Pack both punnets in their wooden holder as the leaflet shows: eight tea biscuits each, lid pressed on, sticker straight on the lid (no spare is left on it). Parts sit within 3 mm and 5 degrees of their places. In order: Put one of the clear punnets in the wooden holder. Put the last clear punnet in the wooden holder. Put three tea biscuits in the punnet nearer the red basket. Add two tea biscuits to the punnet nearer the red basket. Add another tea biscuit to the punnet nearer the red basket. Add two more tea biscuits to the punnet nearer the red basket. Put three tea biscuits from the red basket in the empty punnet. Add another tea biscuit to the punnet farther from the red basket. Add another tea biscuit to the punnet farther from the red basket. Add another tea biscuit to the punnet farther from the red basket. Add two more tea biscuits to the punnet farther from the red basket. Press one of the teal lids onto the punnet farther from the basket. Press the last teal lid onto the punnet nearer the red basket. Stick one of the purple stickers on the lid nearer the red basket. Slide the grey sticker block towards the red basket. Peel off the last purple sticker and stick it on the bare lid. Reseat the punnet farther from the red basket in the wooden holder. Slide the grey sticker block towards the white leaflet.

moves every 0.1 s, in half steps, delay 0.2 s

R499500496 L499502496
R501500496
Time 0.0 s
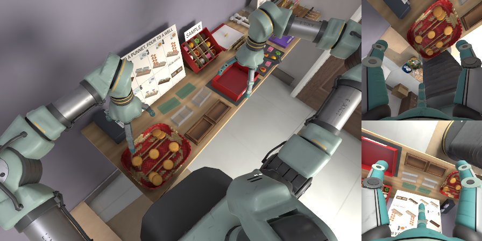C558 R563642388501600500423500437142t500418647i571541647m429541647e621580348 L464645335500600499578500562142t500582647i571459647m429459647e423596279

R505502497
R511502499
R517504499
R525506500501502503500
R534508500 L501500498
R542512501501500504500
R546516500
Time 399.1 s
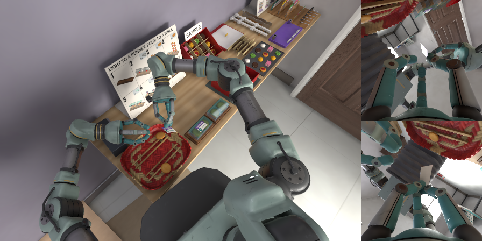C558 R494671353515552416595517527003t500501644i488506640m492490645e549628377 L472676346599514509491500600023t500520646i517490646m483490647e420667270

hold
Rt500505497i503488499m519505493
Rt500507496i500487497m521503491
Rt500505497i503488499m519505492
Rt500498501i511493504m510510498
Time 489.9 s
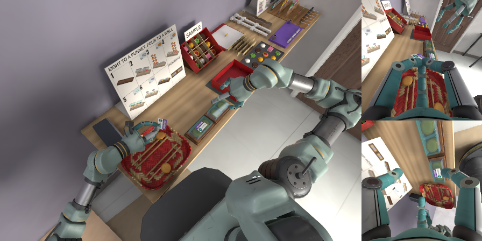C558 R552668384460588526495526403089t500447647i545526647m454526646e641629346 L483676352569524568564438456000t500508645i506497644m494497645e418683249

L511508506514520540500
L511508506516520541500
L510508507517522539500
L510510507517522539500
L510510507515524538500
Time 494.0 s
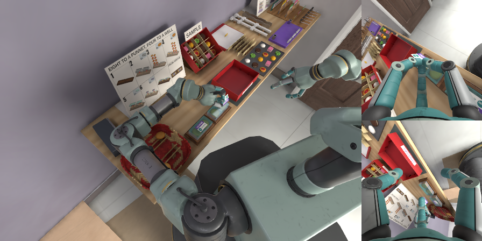C558 R622669404468588535470526408089t500447647i545526647m454526646e698628345 L554682394576558528529508405000t500508645i505497644m494497645e459659327

hold
hold
hold
hold
hold
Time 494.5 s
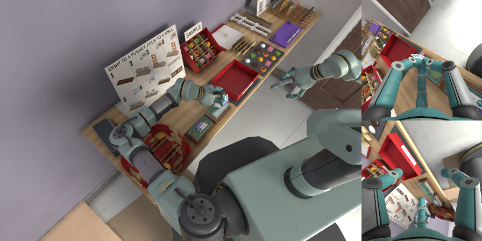C558 R622669403469588535470526408089t500447647i545526647m454526646e698629344 L554681394576558528529508405000t500508645i505497644m494497645e460659328

R498500496 L498502498
L500506498
L500512500
L500516500
L498522502500498498500
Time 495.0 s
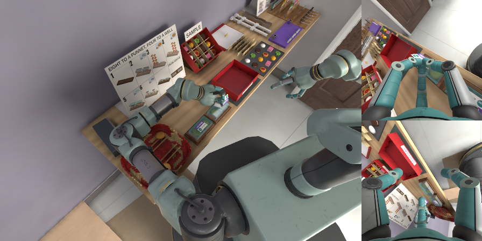C558 R622668403469588535470526408089t500447647i545526647m454526646e698629344 L554682394576558528529508405000t500508645i505497644m494497645e460659328

L498528502
L496534504502496498500
L496538504
L496542504
L496542504502498498500
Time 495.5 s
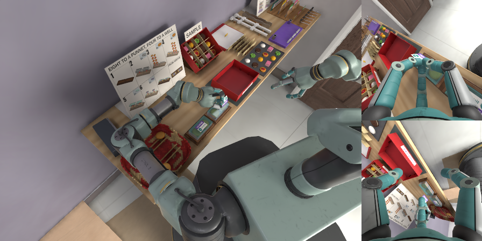C558 R622669403469588535470526408089t500447647i545526647m454526646e698629344 L554686395576557529531508405000t500508645i505497644m494497645e460663327

L498540504
L496536502500496498500
L496530502
L498524502
L498518502
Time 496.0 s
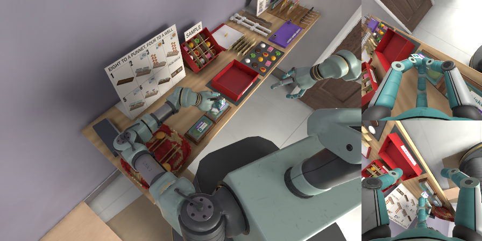C558 R622669403469588535470526408089t500447647i545526647m454526646e698629344 L553694396576557531532508406000t500508645i505497644m494497645e461667325

L500514500
hold
hold
hold
hold
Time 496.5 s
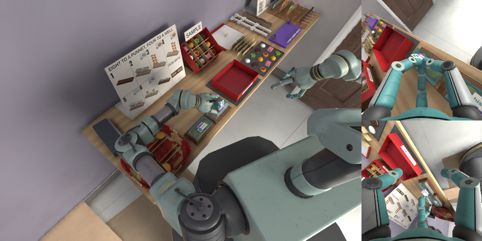C558 R622669403469588535470526408089t500447647i545526647m454526646e698629344 L553697397576557531533508406000t500508645i505497644m494497645e462668325

L500504498
L502506500
L502508500
L502508500
L500508498
L498508498
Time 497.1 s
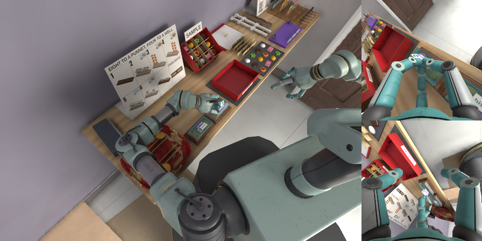C558 R622669403469588535470526408089t500447647i545526647m454526646e698629344 L553698397576557531533508406000t500508645i505497644m494497645e463669325

L496506500
L494506502
hold
L496506502
L496506500502500500500
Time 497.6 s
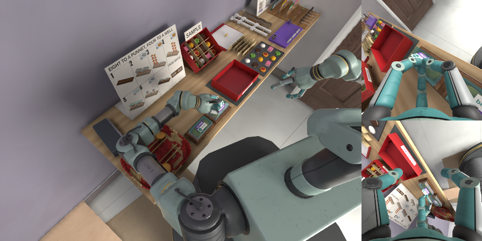C558 R622669403469588535470526408089t500447647i545526647m454526646e698629344 L553699398576557531533508406000t500508645i505497644m494497645e463669325

L496506502504500502500
L496506500
L496506502506500504500
L496508500508500508500
L496508500510500510500
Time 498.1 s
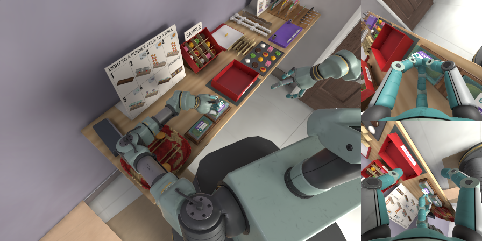C558 R622669403469588535470526408089t500447647i545526647m454526646e698629344 L552700398576557532533509406000t500508645i505497644m494497645e463670325

L496510498511500513500
L498510498513500515500
L500510496513500515500
L500508496513500515500
L500504496510498510500t501495498
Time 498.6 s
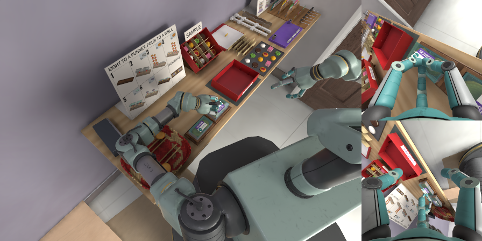C558 R622669403469588535470526408089t500447647i545526647m454526646e698629344 L552702399572560536532517407000t500508645i505497644m494497645e462669325

L500504496508500508500
hold
L500502498t501495497
hold
hold
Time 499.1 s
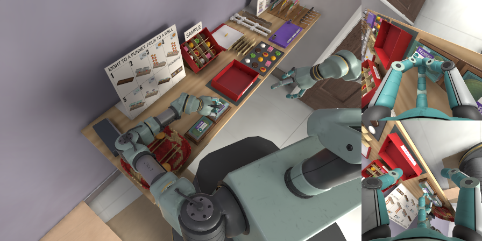C558 R622669403469588535470526408089t500447647i545526647m454526646e698629344 L552703398567562540530526408000t500508645i505497644m494497645e462668325

hold
L500502498502498502500
L500502496506496506500
L500502496510496510500
L500502496511496513500
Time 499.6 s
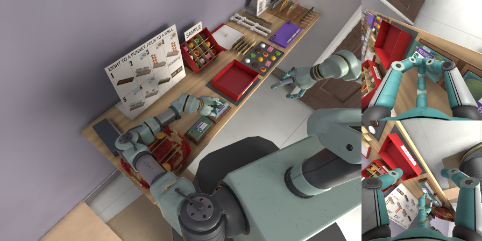C558 R622669403469588535470526408089t500447647i545526647m454526646e698629344 L552703399567563540530526408000t500508645i505497644m494497645e462668325

L500502496511496513500
L502502496511496515500
L502502494511496515500
L502504494511498515500
L502502496511498513500
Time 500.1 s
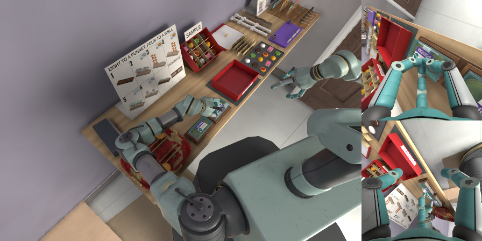C558 R622669403469588535470526408089t500447647i545526647m454526646e698629344 L552703399561565546530535411000t500508645i505497644m494497645e462667326

L502502496510500510500
hold
L500502498504500504500
hold
hold
